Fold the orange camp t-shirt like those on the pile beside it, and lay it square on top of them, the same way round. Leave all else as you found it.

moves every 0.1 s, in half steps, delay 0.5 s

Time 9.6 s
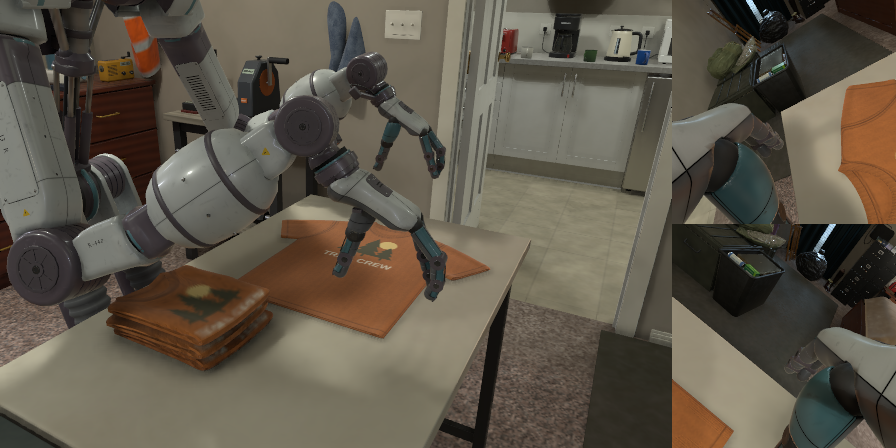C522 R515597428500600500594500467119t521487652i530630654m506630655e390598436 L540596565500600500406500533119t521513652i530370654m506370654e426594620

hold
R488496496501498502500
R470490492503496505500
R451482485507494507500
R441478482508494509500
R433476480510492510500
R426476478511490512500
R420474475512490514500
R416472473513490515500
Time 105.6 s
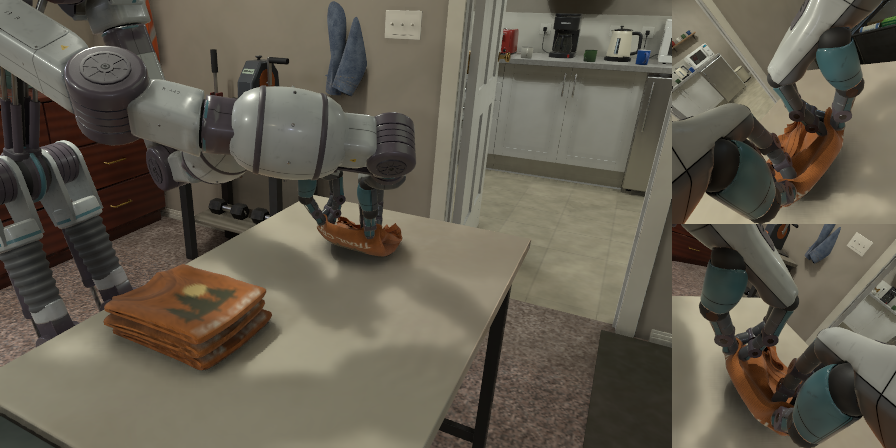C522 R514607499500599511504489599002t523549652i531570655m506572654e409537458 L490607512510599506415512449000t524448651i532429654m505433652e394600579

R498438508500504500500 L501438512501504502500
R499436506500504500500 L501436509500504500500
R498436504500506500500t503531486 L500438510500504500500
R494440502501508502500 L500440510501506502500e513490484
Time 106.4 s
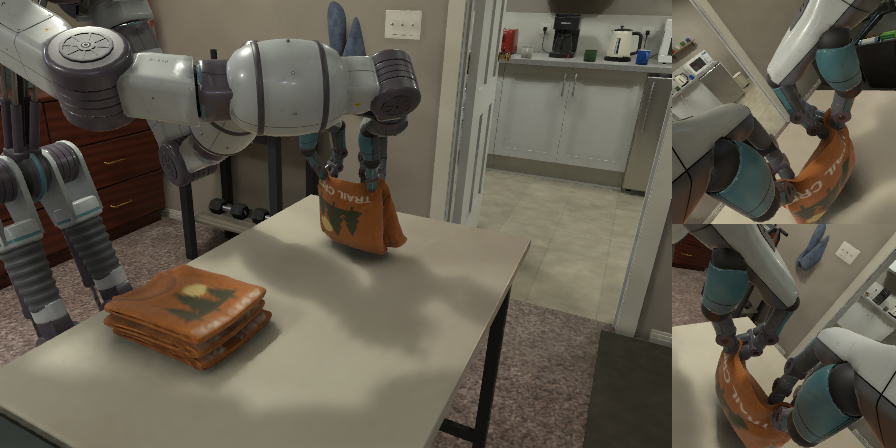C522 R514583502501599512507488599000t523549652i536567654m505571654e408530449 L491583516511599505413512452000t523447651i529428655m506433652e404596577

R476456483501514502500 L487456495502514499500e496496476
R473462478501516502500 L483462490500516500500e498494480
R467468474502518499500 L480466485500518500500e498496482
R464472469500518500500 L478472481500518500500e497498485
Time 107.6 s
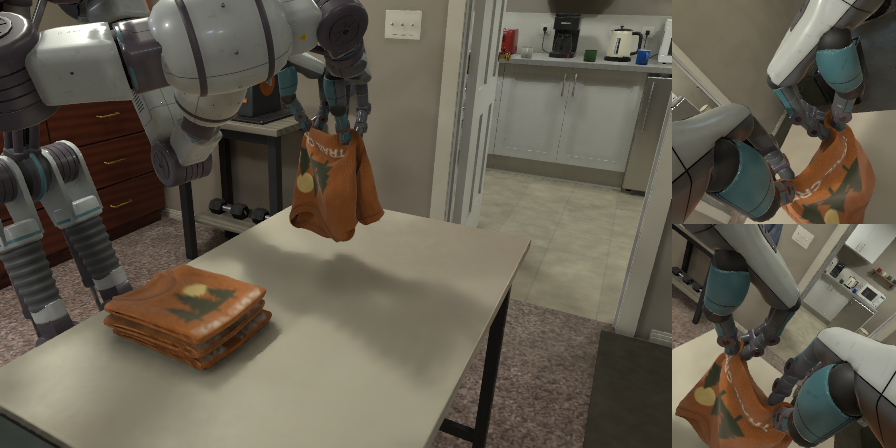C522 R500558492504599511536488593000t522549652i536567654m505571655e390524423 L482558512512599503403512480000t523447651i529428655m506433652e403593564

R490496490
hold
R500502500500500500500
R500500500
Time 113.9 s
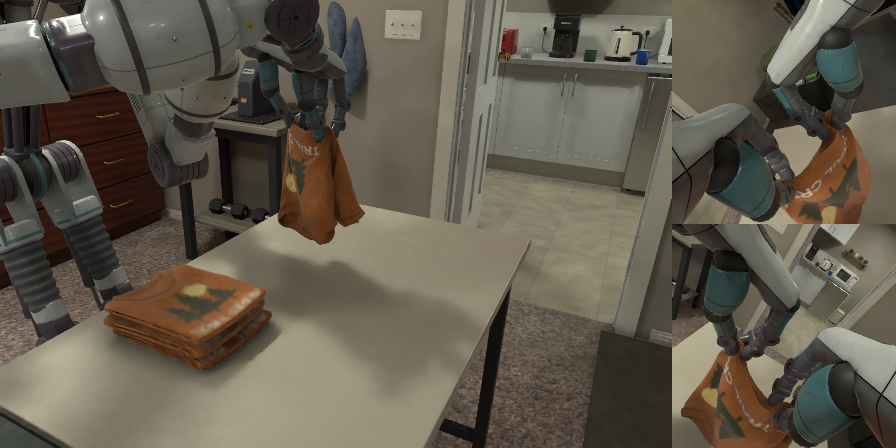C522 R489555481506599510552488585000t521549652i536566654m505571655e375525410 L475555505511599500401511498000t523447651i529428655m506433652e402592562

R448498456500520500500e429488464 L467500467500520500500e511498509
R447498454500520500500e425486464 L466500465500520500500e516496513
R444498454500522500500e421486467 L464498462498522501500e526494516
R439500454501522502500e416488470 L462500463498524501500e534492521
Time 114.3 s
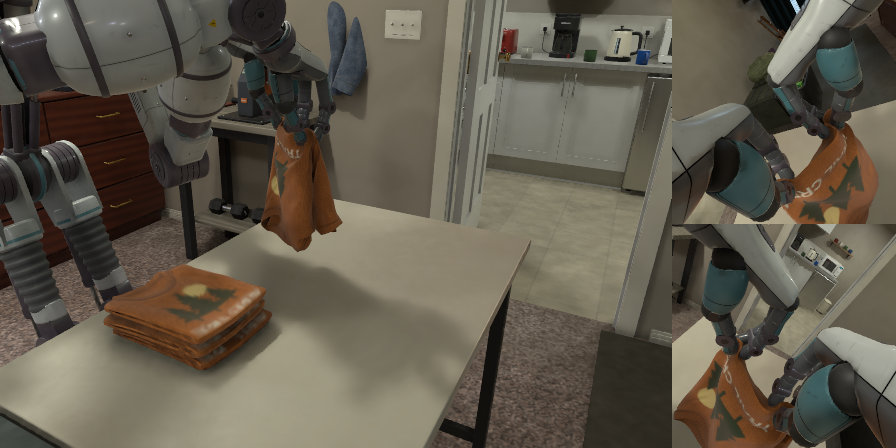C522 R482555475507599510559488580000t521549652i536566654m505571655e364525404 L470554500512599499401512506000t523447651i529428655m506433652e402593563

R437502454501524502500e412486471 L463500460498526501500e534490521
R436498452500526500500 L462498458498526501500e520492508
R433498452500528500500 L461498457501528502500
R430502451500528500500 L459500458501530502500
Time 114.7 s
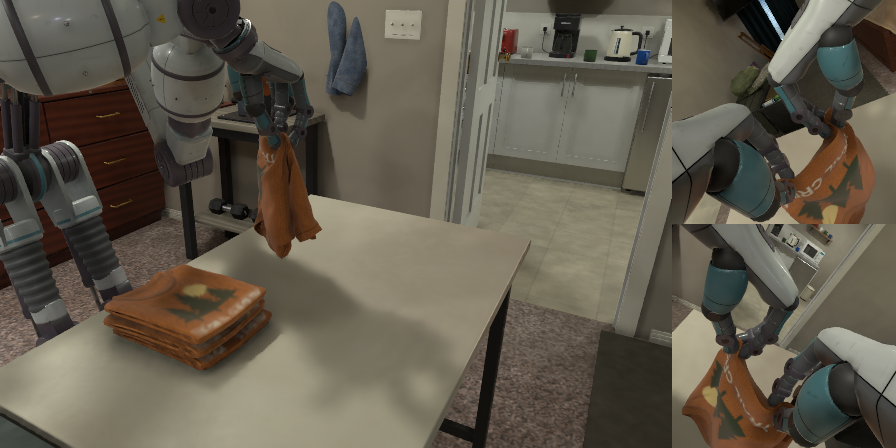C522 R471554466509599508570488570000t521549652i536566654m505571655e350523397 L463554492512599498403512521000t523447651i529428655m506433652e404592565

R431500453500528500500 L461498457498530501500
R432500457500528500500 L463500460498530501500e511494502
R433500463500528500500 L462502463498528501500e533486516
R436498467498526501500 L465498466498528501500e546480522
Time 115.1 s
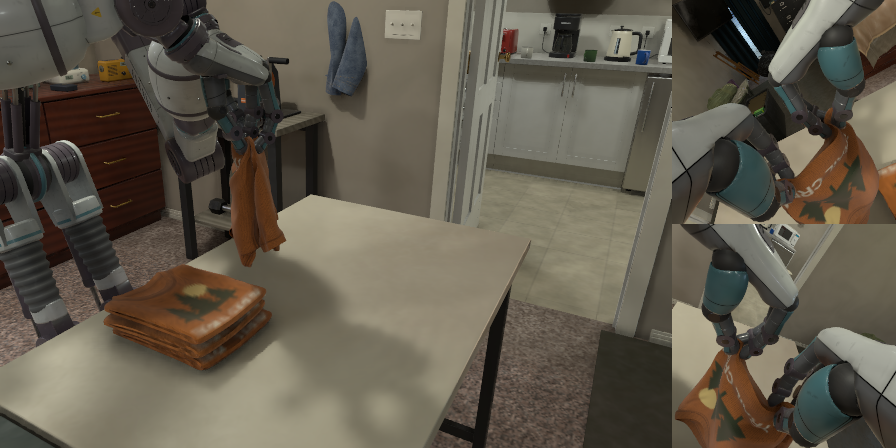C522 R460554458510599507580488559000t520549652i536566654m505571655e333520391 L456554485512599496407512536000t523447651i529428655m506433652e410591568

R437500473499524503500 L464500469498526501500e545480520
R440502476501522502500 L465500473498524501500e547478519
R442502479500520500500 L465500478498520501500e546476522
R444502485500518500500 L467498484498518501500e546474522
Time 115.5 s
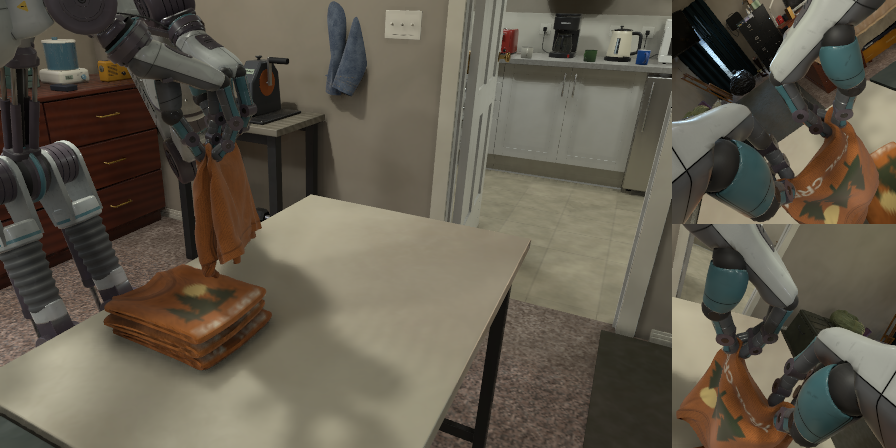C522 R445554447511599505591488539000t520549652i536566654m505571655e314516388 L447554475510599494418512556000t523447651i529427655m506433652e410590566

R447502490498516501500 L468500488499518503500e545474520
R452504494498514501500 L470502492499516503500e542474519
R458502495500512500500 L471502493498514501500e536478517
R459502497500512500500 L472500495500512500500e526482514
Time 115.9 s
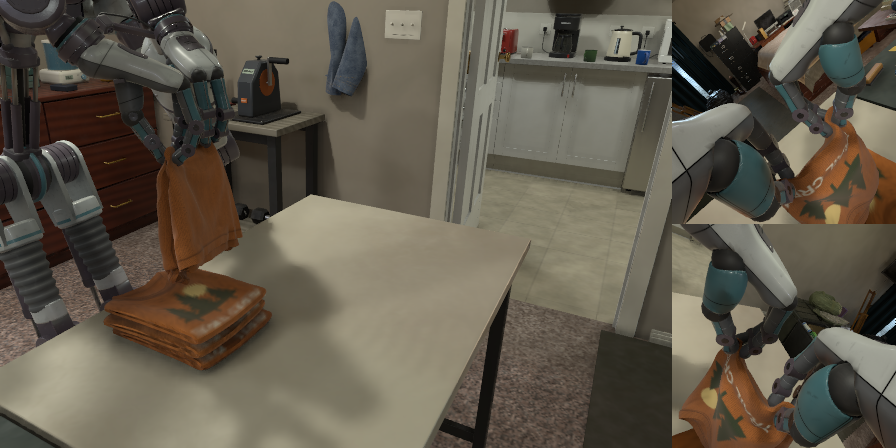C522 R434554442511599503596488525000t520550652i536566654m505571655e298510387 L440555470509599492427512567000t523447651i529427655m506433652e419586570

R460504498501510502500 L474504498501510502500e521486512
R464500501500510500500 L477500499501510502500e521484512
R468502503500508500500 L478502500498510501500e522486514
R471502503499508503500 L480502502498510501500i500524490e522484511
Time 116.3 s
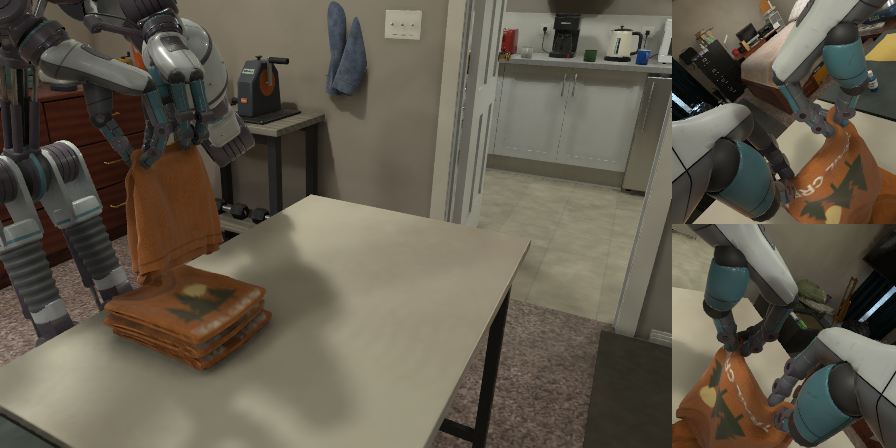C522 R423555440512599501598488514000t520550652i536566654m505571655e286504388 L433555467508599491436512576000t523447651i529427655m506433652e428581574

R475502503499508503500 L484502501500508500500e522484511
R478500500500508500500 L486500500500506500500e521482510
R486502500 L493500500500504500500e515488507
L497500502e505494504
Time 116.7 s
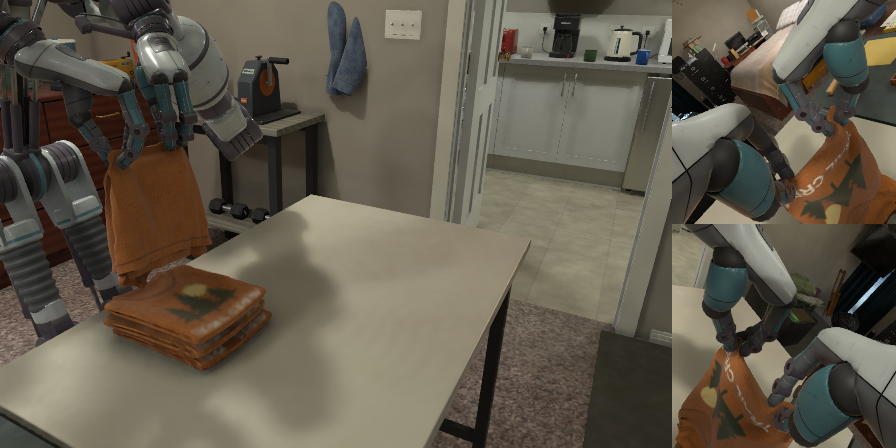C522 R415555440512599501599488506000t520550652i536566654m505571655e278499390 L428555466507599491441512580000t523447651i529427655m506433652e433578577

hold
hold
hold
L503500501
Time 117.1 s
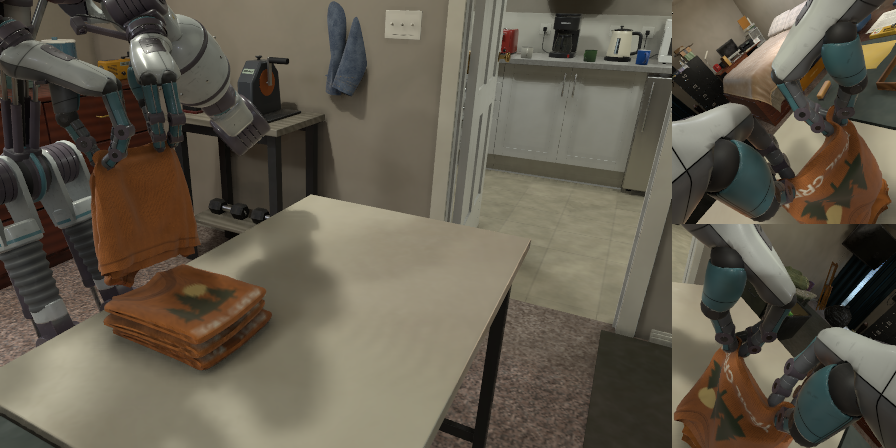C522 R410556440512599500599488499000t520550652i536566654m505571655e273496391 L424555466507599490446512584000t524447651i529428655m506433652e437575579

hold
hold
hold
hold
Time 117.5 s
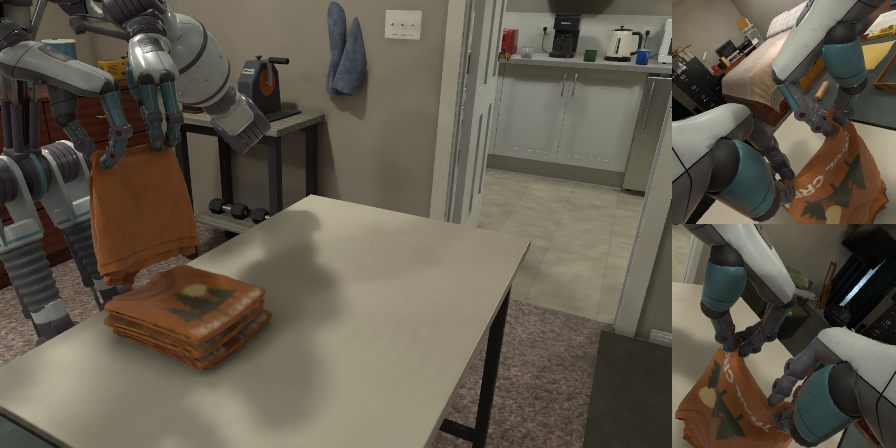C522 R409556440512599500599488499000t520550652i536566654m505571655e273495391 L423555466506599490447512584000t524447651i529428655m506433652e438574579

hold
hold
hold
hold
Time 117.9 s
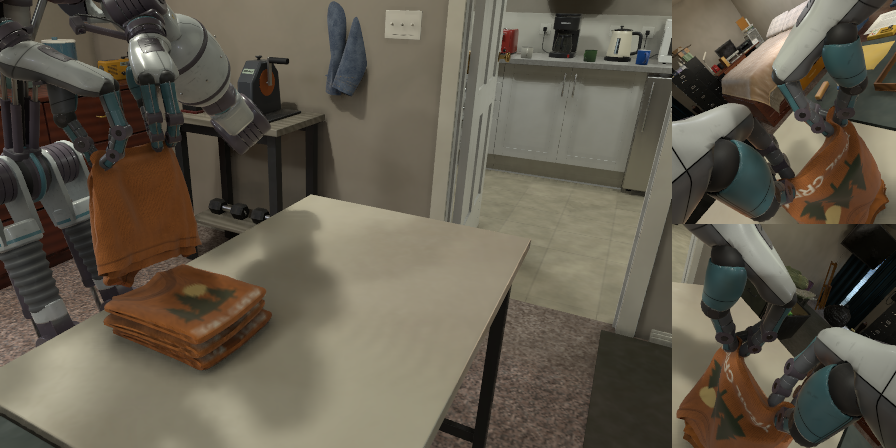C522 R409556440512599500599488499000t520550652i536566654m505571655e273495391 L423555466506599490447512584000t524447651i529428655m506433652e438574579

hold
hold
R496502501 L498502504501500502500e508494504
R489504502499500503500 L493502507e516488509
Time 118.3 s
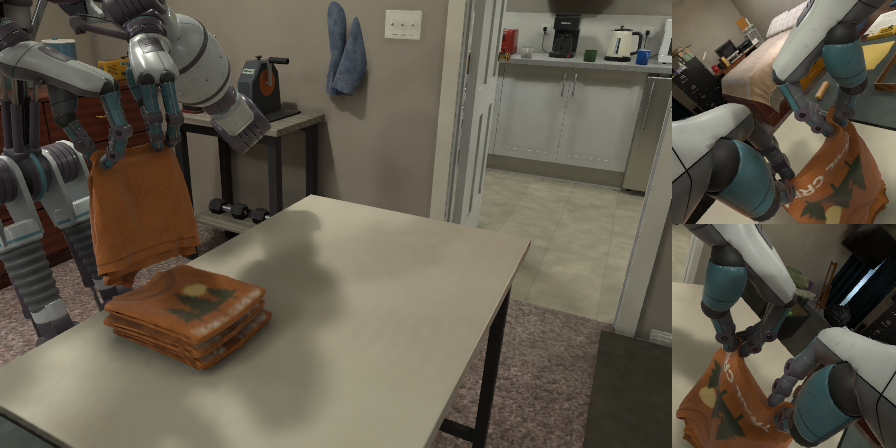C522 R409556440512599500599488499000t520550652i536566654m505571655e273495391 L423555466506599490447512584000t524447651i529428655m506433652e438574579

R485504506 L488504508501500502500e520484511
R484504509501500502500 L487504509e518484509
R484504509501498502500 L485504510501500502500e509492506
R484506509502498503500 L485504510502500503500e501500504
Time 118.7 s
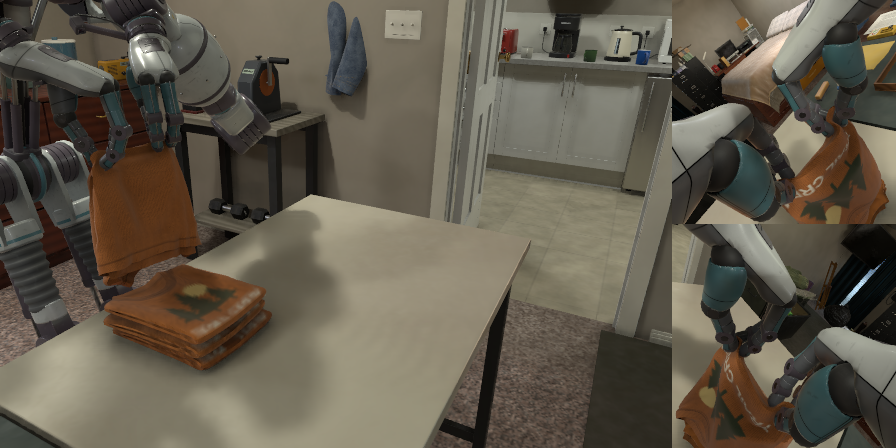C522 R409556440512599500599488499000t520550652i536566654m505571655e273495391 L423555466506599490447512584000t524447651i529428655m506433652e438574579

R485506506 L487506509
R485508506502500503500 L487506509502500503500
R485510506 L487508509
R486510507501500504500 L488508508502500503500
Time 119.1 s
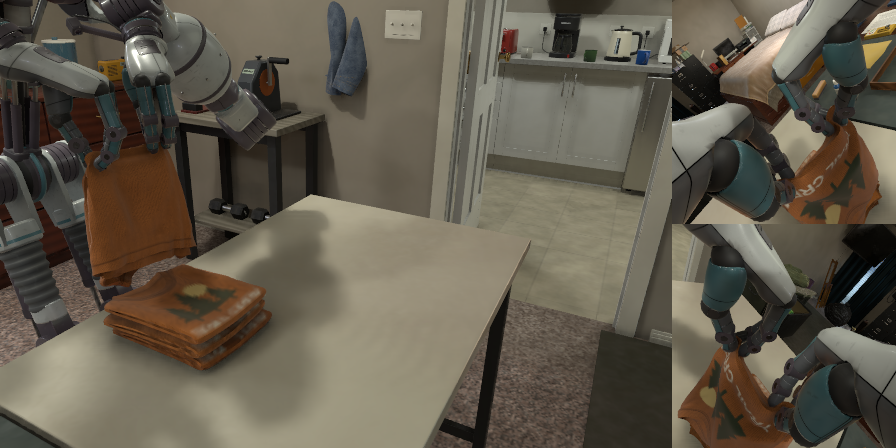C522 R407556442511599501599489499000t520550652i536566654m505571655e271494392 L420556467505599490447511584000t524447651i529428655m506433652e441572581

R487510506 L490510507
R492512506502500503500 L492512506502498503500
R494514502502498503500 L496514505
R497516499 L499516503502500503500
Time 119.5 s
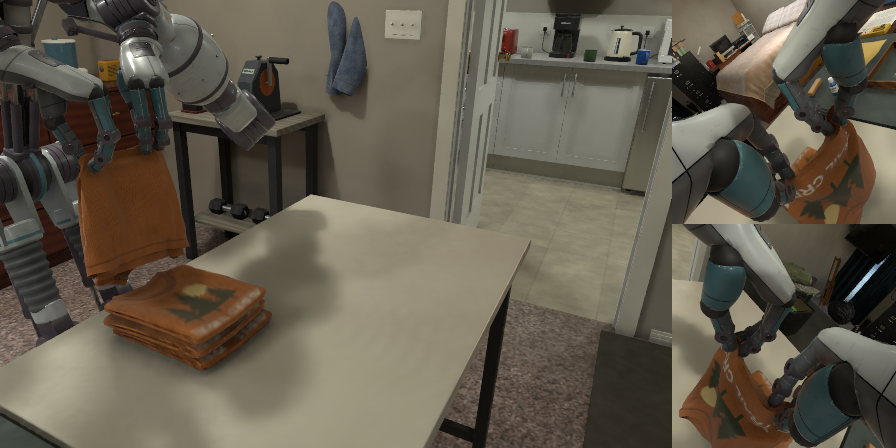C522 R403558443509600502600491499000t520550652i536566654m505571655e269493392 L417558469503600491447509584000t524447651i529428655m506433652e440572581

R502518499501500504500 L503518501
R505520497 L506518498502500503500
R509520496502500503500 L512518497
R512520492502498503500 L515518494502500503500
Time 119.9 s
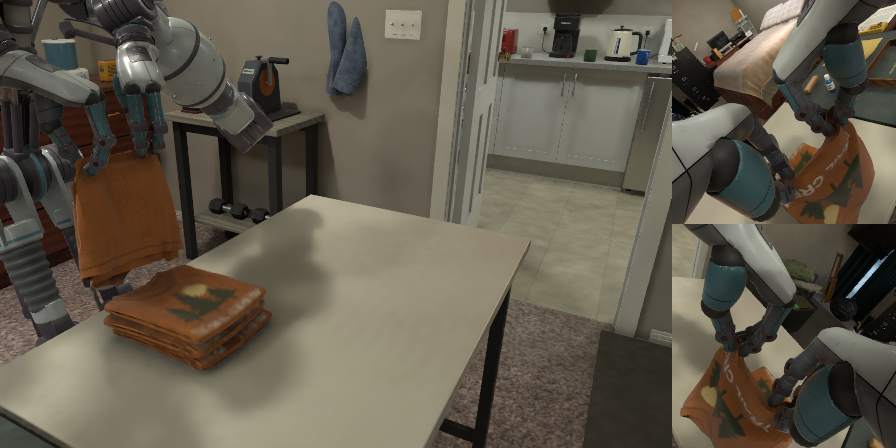C522 R401560445507600503600493499000t520550652i536566654m505571655e268492393 L415560470501600492446507584000t524447651i529428655m506433652e439574582

R516520491503498505500 L519520492502500503500
R519520489502500506500 L520520491503500505500
R524518486502500506500 L526518489503500505500
R526516482503500505500 L528516488503500505500
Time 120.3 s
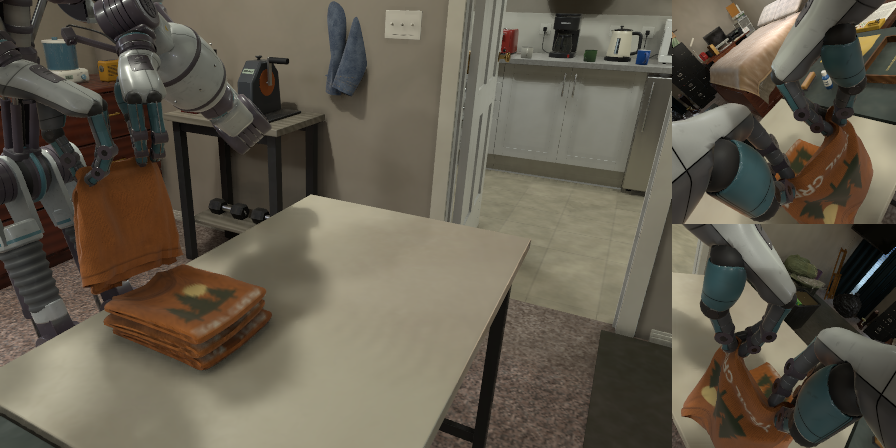C522 R401563444505600503600495499000t520550652i536566654m505571655e269494392 L415563470499600494446505584000t524447651i529428655m506433652e438575583

R529516482503500505500 L533516485502498506500
R531516481503500508500 L535516483503498508500
R535516481503500508500 L538518481506500508500
R539518478504500509500 L542518481506500508500
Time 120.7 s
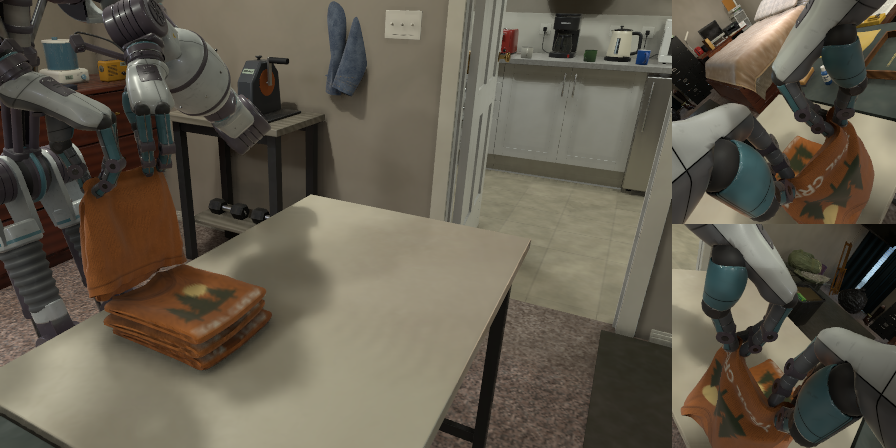C522 R404567443502600506600498499000t520550652i536566654m505571655e273497391 L418567468496600496447502584000t524447651i529428655m506433652e437576584

R540522477505500511500 L544520479504500509500
R543524478505498511500 L546522478505500511500e510490493
R545526477505498511500 L547526477505500511500e510488490
R543528475506500513500e555526496 L549526476506498513500
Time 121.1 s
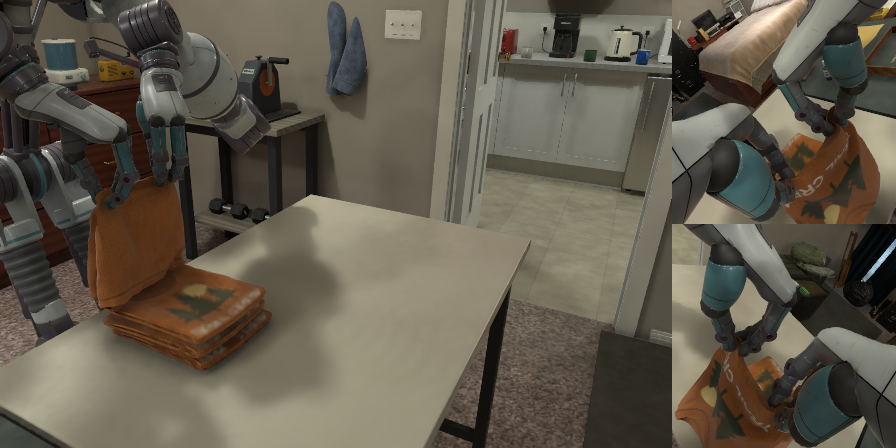C522 R410571440497600508600503499000t520550652i536566654m505571655e279502390 L424570465491600498446497584000t523447651i529428655m506433652e437576584

R543530475507500514500 L547530477506498513500
R543530475507500514500 L545532477506500513500
R542532476506500513500 L545534477506500513500e518478488
R542534476506500513500 L546534478506500513500e532466493
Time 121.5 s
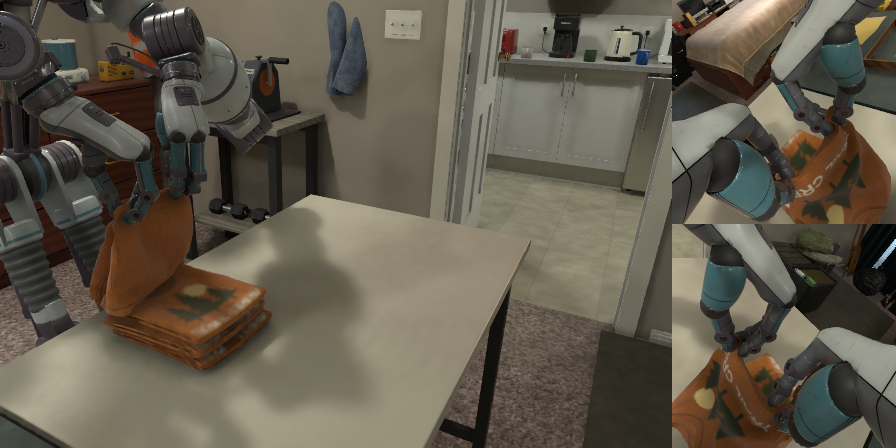C522 R418575436490599512600510500000t520550652i536566654m505571655e288509389 L431575461484599502447490584000t523447651i529428655m506433652e438574582

R540534477506500513500 L547532480508498512500e528468491
R539538478506500513500 L544536482506500513500t502473488
R536536478506500513500 L539534483506500513500
R534536479505500511500 L537534484505500511500
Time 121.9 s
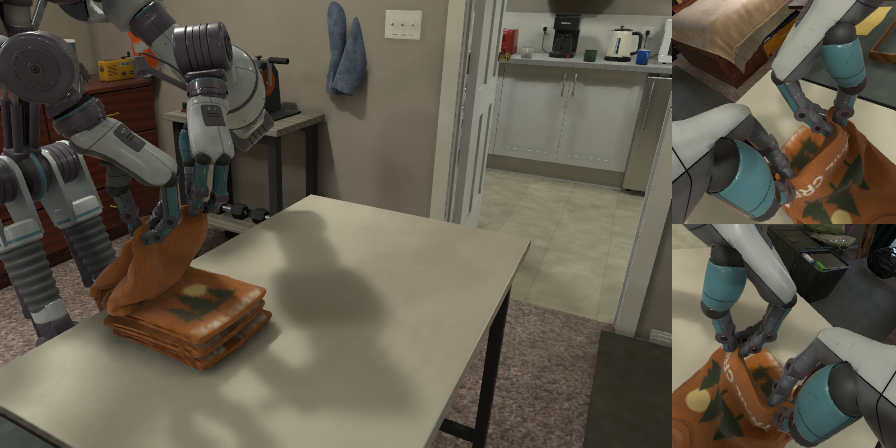C522 R426581431481597517598520500000t520550652i536566654m505571655e299515388 L439581456475597507448481583000t523447651i529428655m506433652e440572579

R531534481505498511500 L535534483505498511500t502473487m501506497
R530534484504498509500 L533534485507498510500
R528532484504500509500 L531532486506500508500
R524530486504500509500 L530532487506500508500
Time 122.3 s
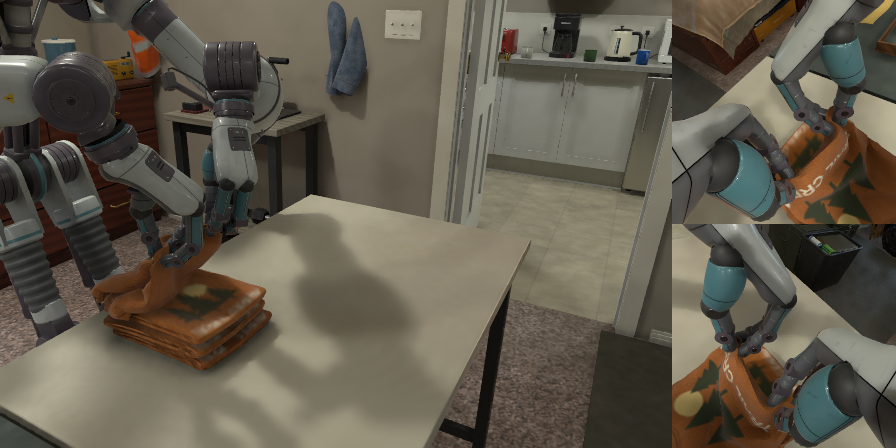C522 R433588427472594522596528501000t520550652i536566654m505571655e310520389 L447587452467594512451472582000t523447651i529428655m506433652e444567576

R520530486504500509500 L525530487503500508500
R521526488505500507500 L522528490503500508500
R518526490505500507500 L520526491503500505500
R518524490502500506500 L520524491505498507500
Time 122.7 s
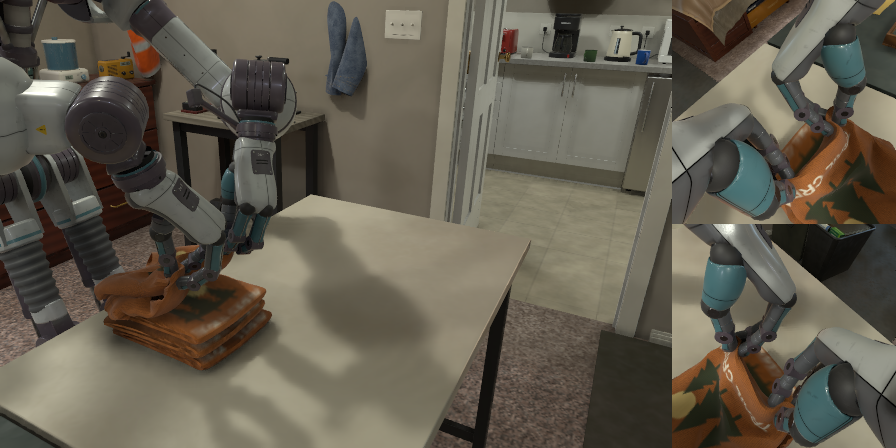C522 R439594424466591525594534503000t520550652i536566654m505571655e320525391 L452593449460590515452465581000t524447652i529428655m506433652e444566571

R516522491502500506500 L519520492503498505500
R513518491502500506500 L517520493503500505500
R512518492503498505500 L515520494503500505500
R512518492503498505500e523502506 L515518494503500505500
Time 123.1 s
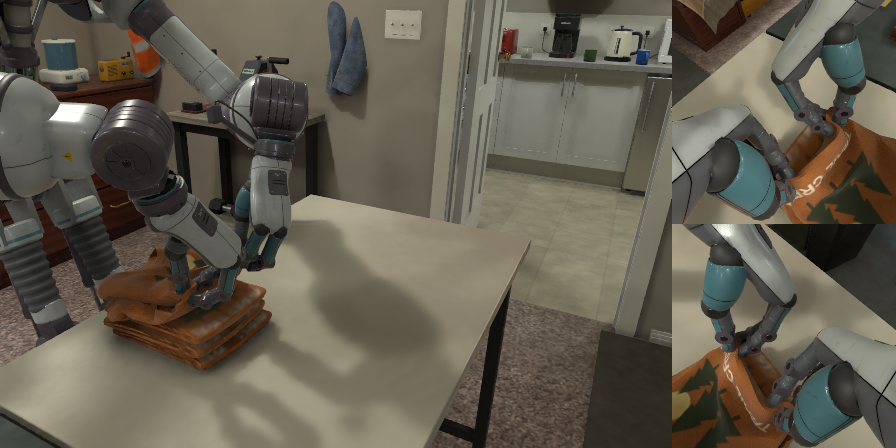C522 R444600421460587529591541504000t520550652i536566654m505571655e328529393 L457600447454587519455459580000t524447652i529428655m507433652e443565567

R512518492502500503500 L513518494502500503500
R509514492501500504500 L511514495502500503500
R505508494 L509508499
L507502500
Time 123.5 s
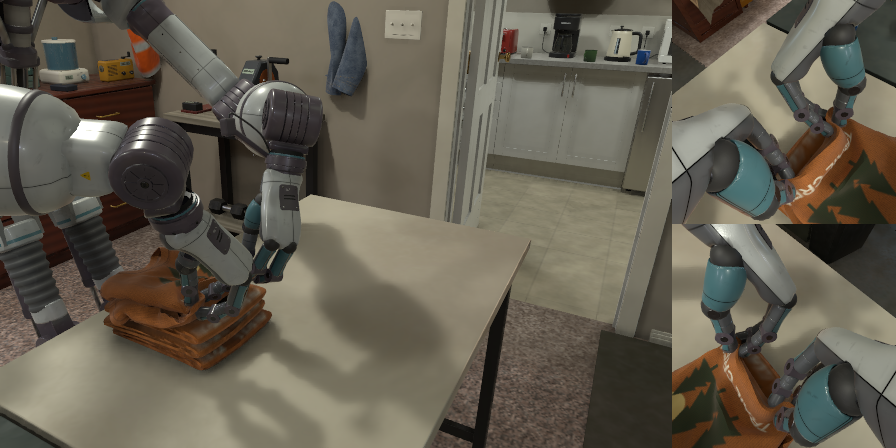C522 R446604420456584531589545505000t520550652i536566654m505571655e334531395 L460604445451584521457455578000t524447652i529428655m507433652e443563563

hold
hold
hold
hold
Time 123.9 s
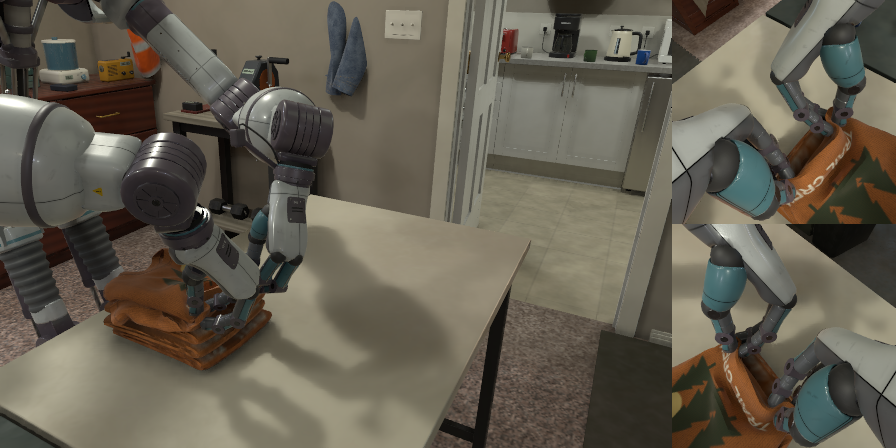C522 R448607419454582532588547506000t520550652i536566654m505571655e338532397 L462607444448582522458453578000t524447652i529428655m507433652e442562560

R503500498 L506500501
R505498497500498500500 L507498500500498500500
R508496497 L509496499
R509496496501498502500 L511496498501498502500
R510496493501496502500 L512496499501498502500
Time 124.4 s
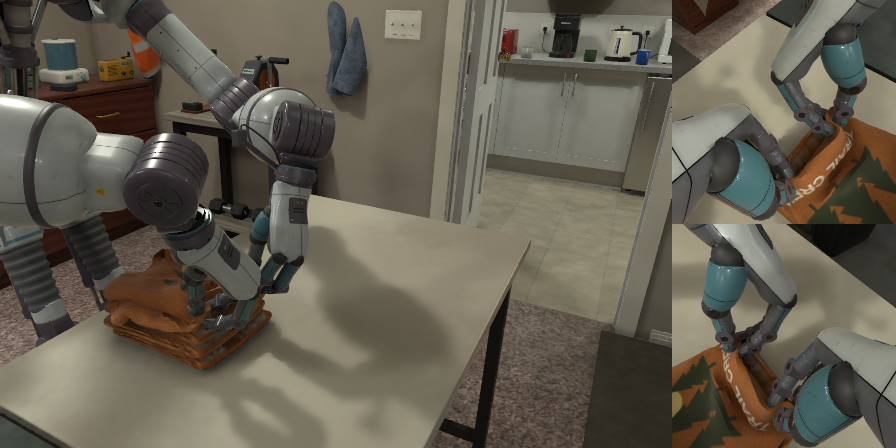C522 R448608419454583532588547506000t520550652i536566654m505571655e339532397 L462607444448582522458453578000t524447652i529428655m507433652e442562559

R512498492 L512498499501496502500
R512500492500496500500 L511500498
R511502495 L511502498500496500500
R511502495500496500500 L511502498
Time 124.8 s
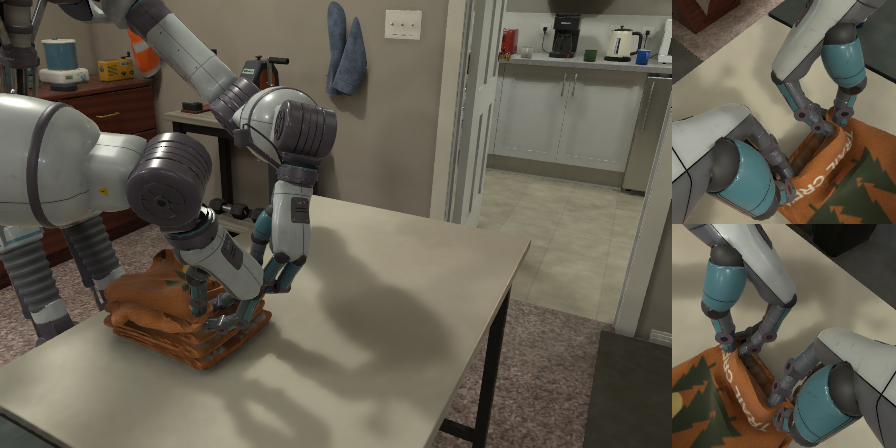C522 R450607418453582532588547506000t520550652i536566654m505571655e340532397 L463607443448582522458453577000t524447652i529428655m507433652e443562559

R511502495 L512504499
R509502496499496503500 L511504498503498501500
R507502495 L509504499
L504504499500498500500
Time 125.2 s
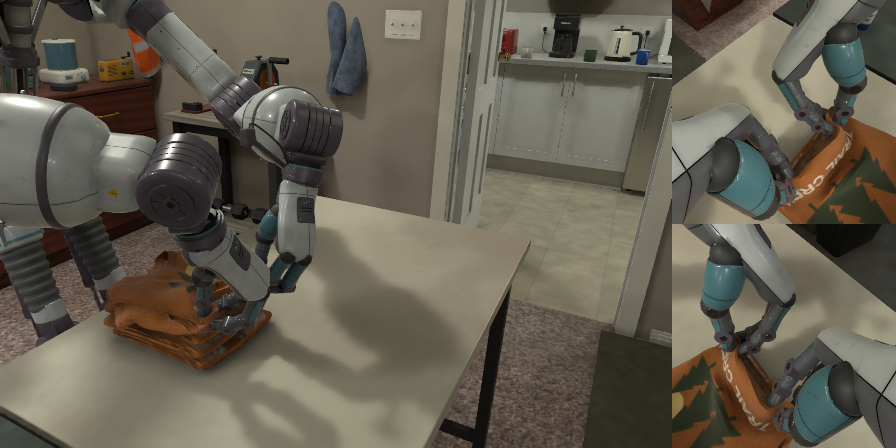C522 R451607417452582532587548508000t520550652i536566654m505571655e343533398 L465606443446582521457452576000t524447652i529428655m507433652e443561558

hold
hold
hold
hold
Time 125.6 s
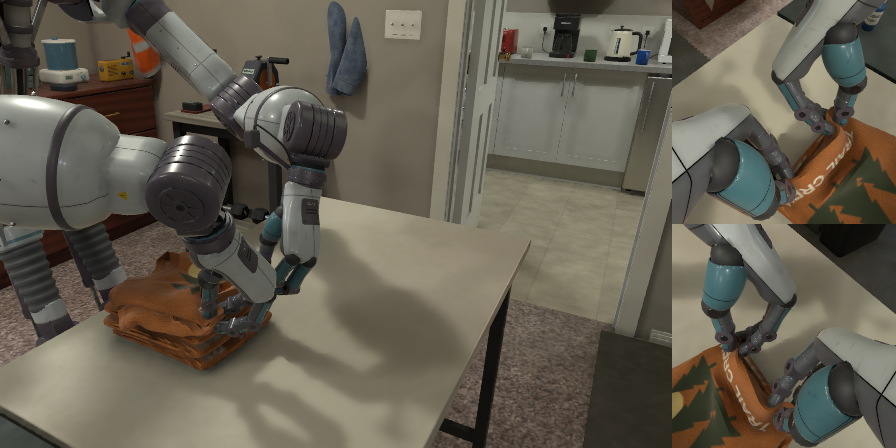C522 R454607416450581531587549511000t520550652i536566654m505571655e346533399 L466607442445581521456451575000t524447652i529428655m507433652e443560557

R502500496t505527488i494483492m501489495 L506500501t502476489i500522491m500505498
Rt503515495i494491497m501493497 Lt500488495i500514495m500501500
R503498498t502498500i495503500m500501499 L506498501t498505501i499502499m499494502
Rt501496501i496504500m500500499 L506498501t497508501i498501499m499495502
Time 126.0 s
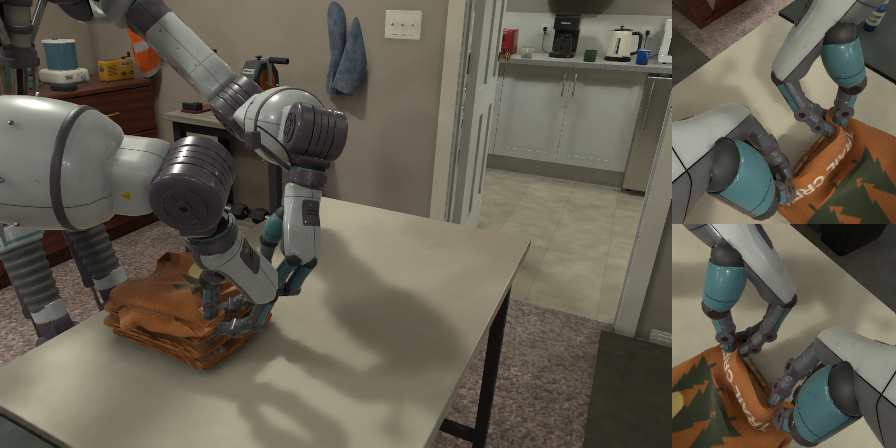C522 R454607416450581530586549511000t520550652i536566654m505571655e347533400 L466607442445581520455451575000t524447652i529428655m507433652e443560557

R502498496t502492501i498507500m500504500 Lt497512502i499497500m500492502
R502498496t501495501i498504500m500501500 L504498499i500499500m500497501
R503498498t501492500i499506500m500504500 Lt499507500i500496500m500496500
R503498498t500498500i500501500m500501500 L503496498t500501500i500499500m500499500
R507492493t500496500i501503500m500505500 L509492499t500503500i500496500m500496500
